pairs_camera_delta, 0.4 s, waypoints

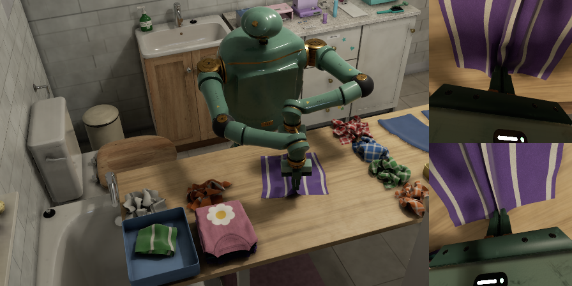R 313 168 1705, 9 79 61, 99 -4 -10, 3. L 327 33 1877, 9 79 61, -99 3 10, 3. Base. Camera 1243, -7 -78 -62

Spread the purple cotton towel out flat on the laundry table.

R: position x=+6 y=-40 z=-31 rotation rx=+0.1 ry=-0.5 rz=+1.0 grip=+2 | L: position x=+6 y=-40 z=-31 rotation rx=+0.1 ry=-0.7 rz=+0.6 grip=+2 | base forward=+0 left=+0 turn_left=+0.0
